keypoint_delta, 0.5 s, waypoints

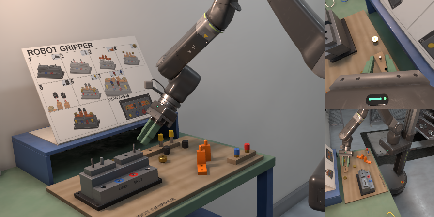R -82 377 1121, -62 75 -23, -35 0 94, 32. Base. Camera 1308, -2 25 97, 100 6 0

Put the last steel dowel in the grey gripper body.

R486527495501501501501501501 B500500500
